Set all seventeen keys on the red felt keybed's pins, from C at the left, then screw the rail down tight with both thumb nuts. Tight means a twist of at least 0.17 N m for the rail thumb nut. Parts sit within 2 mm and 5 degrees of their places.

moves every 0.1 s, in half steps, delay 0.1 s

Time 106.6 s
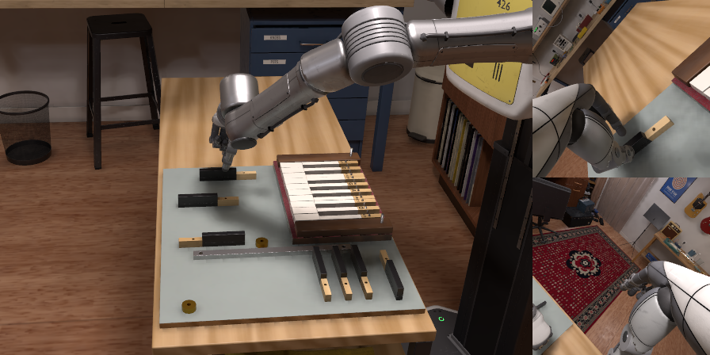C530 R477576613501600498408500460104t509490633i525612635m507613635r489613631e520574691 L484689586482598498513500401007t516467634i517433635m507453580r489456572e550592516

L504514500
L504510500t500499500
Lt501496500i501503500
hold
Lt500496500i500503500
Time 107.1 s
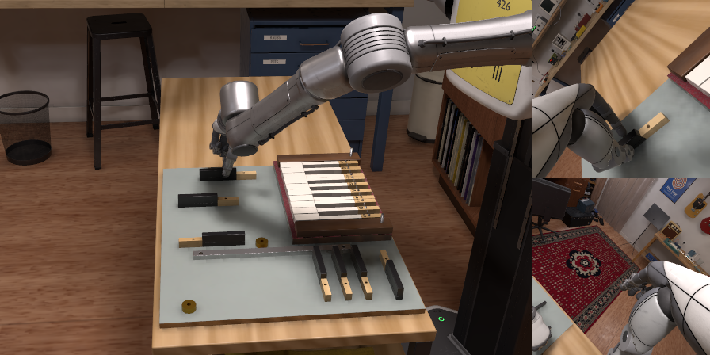C530 R477576613501600498408500460104t509490633i525612635m507613635r489613631e520574691 L484692586482598498513500401005t516464634i517434635m507453580r489456572e550596517

Lt501497500i500503500
Lt501497500i500503500
Lt500496500i500504500
L504492498t500498499i500502499r500500499
L504482498t500493498i501506498m500500498r500500497
L504460498t501489496i502511496m500500496
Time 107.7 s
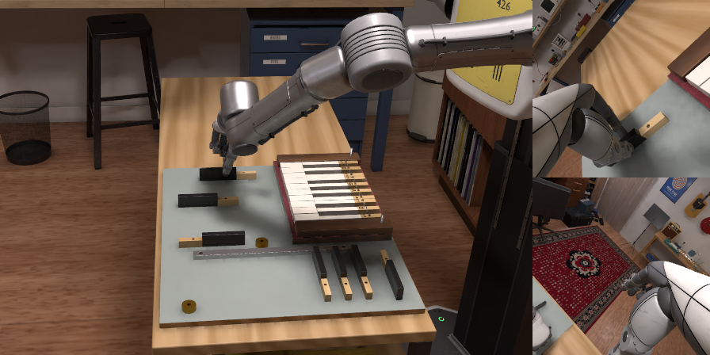C530 R477576613501600498408500460104t509490633i525612635m507613635r489613631e520574691 L484691586482598498513500401000t517461635i517437636m507453580r489456572e550595517

L509442500t501488496i502511496r500500497
L534436502501500502500t501488496i502511496m500500497r500500497
L566442505t501488496m500500497r500500497
L598464507501500502500t501489496m500500497r500500497
L617486510504500503500t501489496m500500497r500499497
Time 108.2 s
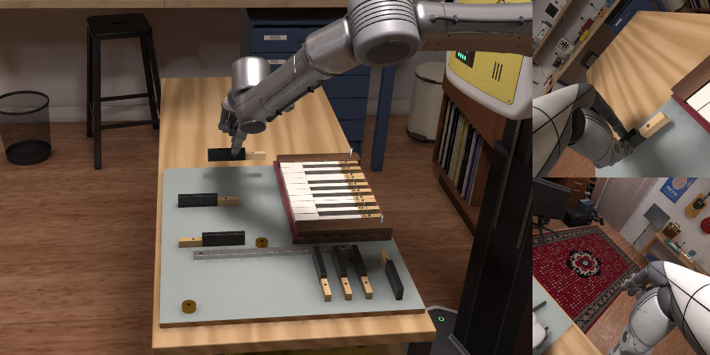C530 R477576613501600498408500460104t509490633i525612635m507613635r489613631e520574691 L491678587481598498514501401000t517460634i518438635m507453575r489456567e552580512

L624498511t501489496m500500497r500499497
L624500511503500501500t501489496m500500497r500499497
L624500511501500502500t501489496m500500497r500499497
L620500512501500502500t501489496m500500497
L609502511t501489496m500499497r500499498
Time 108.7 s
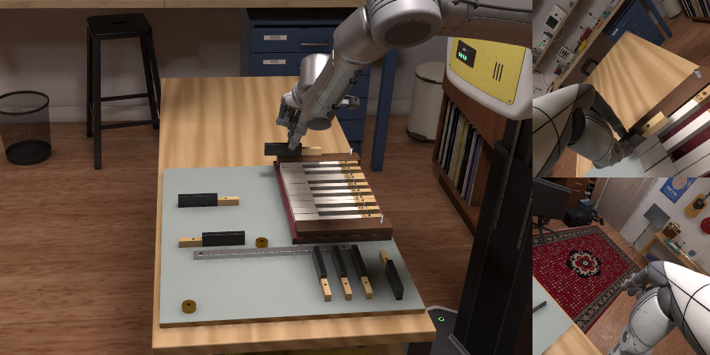C530 R477576613501600498408500460104t509490633i525612635m507613635r489613631e520574691 L523677590478597500514503401000t517460634i518438635m507453571r489455562e556571504

L591508506502500499500t501489496r500499499e498500505
L556516502t501489497
L527520501500500500500t501489497
L511514499t501489497
Lt501488496
